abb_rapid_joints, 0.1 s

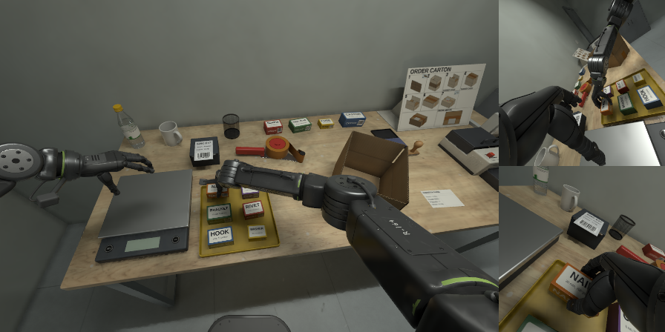R joints 62 4 -91 69 39 -52 77, 548 117 933, -13 24 -96, 99 14 -10, 39, tips 12 12 105, 18 64 105, 3 64 105, -10 64 102, -23 62 92. L joints -12 80 8 116 113 -48 -44, 439 302 1131, 15 -21 -97, -56 79 -26, 81, tips 13 10 103, 18 -89 104, 3 -90 105, -10 -90 102, -23 -88 86. Torso joints 871. Base. Head 0 49. Camera 132 3 1539, 66 0 -75, 0 -100 0
T_ROB_R: MoveAbsJ [62.0,4.1,-90.9,68.6,38.5,-52.3,76.8], vmax, fine, tool0;
T_ROB_R: g_MoveTo 39.4;
T_ROB_R: Set_thumb [12.2,12.1,104.5];
T_ROB_R: Set_index [17.8,64.2,105.3];
T_ROB_R: Set_middle [3.0,64.2,105.1];
T_ROB_R: Set_ring [-10.1,63.6,102.3];
T_ROB_R: Set_little [-23.4,62.3,91.7];
T_ROB_L: MoveAbsJ [-12.0,80.3,8.5,115.9,112.8,-48.0,-43.6], vmax, fine, tool0;
T_ROB_L: g_MoveTo 80.6;
T_ROB_L: Set_thumb [12.5,10.3,103.3];
T_ROB_L: Set_index [17.8,-89.0,104.3];
T_ROB_L: Set_middle [3.4,-89.8,105.1];
T_ROB_L: Set_ring [-10.2,-90.4,101.7];
T_ROB_L: Set_little [-23.3,-87.9,85.6];
Set_torso [871.2];
Set_base [0.0,0.0,0.0];
Set_head [0.0,48.6];

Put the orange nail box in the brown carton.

T_ROB_R: MoveAbsJ [65.1,6.5,-88.8,74.8,40.3,-58.0,78.1], vmax, fine, tool0;
T_ROB_R: g_MoveTo 24.6;
T_ROB_R: Set_thumb [13.1,46.1,94.5];
T_ROB_R: Set_index [17.4,47.0,101.4];
T_ROB_R: Set_middle [4.0,54.3,102.9];
T_ROB_R: Set_ring [-9.7,57.4,101.2];
T_ROB_R: Set_little [-23.5,60.4,91.6];
T_ROB_L: MoveAbsJ [-12.1,80.3,8.6,115.9,112.7,-48.0,-43.5], vmax, fine, tool0;
T_ROB_L: Set_thumb [12.5,10.4,103.4];
T_ROB_L: Set_index [17.8,-89.2,104.5];
T_ROB_L: Set_middle [3.5,-90.2,105.1];
T_ROB_L: Set_ring [-10.2,-89.7,102.7];
T_ROB_L: Set_little [-23.7,-88.0,85.9];
Set_head [-0.1,48.6];
